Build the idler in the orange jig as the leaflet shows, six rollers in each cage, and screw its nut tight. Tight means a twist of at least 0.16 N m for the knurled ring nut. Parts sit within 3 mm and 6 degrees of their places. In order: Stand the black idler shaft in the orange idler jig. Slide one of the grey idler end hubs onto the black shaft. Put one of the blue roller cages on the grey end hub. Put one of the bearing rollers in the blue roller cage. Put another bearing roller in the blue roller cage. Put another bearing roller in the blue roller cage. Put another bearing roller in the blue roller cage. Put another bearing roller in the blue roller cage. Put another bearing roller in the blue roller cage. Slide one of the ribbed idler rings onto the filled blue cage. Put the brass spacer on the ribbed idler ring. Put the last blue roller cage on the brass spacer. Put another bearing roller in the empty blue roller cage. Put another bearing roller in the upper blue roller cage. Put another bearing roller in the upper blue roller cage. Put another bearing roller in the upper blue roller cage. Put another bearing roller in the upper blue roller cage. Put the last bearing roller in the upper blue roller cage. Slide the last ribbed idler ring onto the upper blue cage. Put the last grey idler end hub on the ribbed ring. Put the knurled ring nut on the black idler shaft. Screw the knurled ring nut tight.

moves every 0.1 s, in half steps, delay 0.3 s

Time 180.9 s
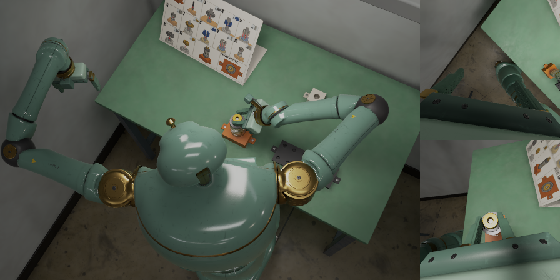C570 R487879409438573527539499592033e587806380 L366822415500600503600500501110e337792353

hold
hold
R498500500498500498500
R498502500495500488500
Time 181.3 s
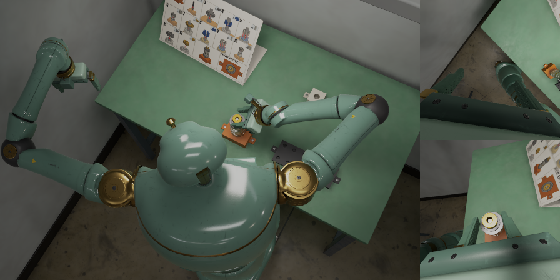C570 R488879409438573527539499592048e587806380 L367822415500600503600500501110e337792353

R498504500491500475500
R500504498486500465500
R502506498482500455500e425434556
R504506498483500451500e419452550
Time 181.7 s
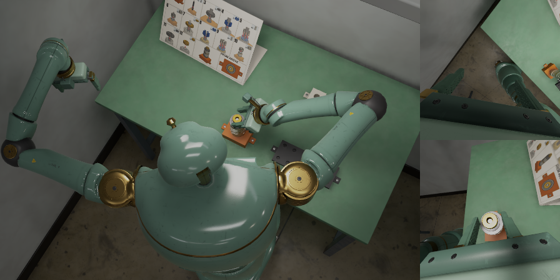C570 R488880409442578525539499592048e585804383 L367822415500600503600500501110e337792353

R502504496481500451500e409456547
R502502498481500451500e400458540
R502500498483500453500e408476533
R500498496486500463500
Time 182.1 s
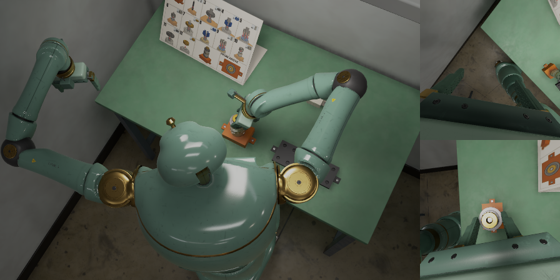C570 R488882409471595514539498592048e570792393 L366822415500600503600500501110e337792353

R500500496489500475500
R502500498495500486500
hold
hold
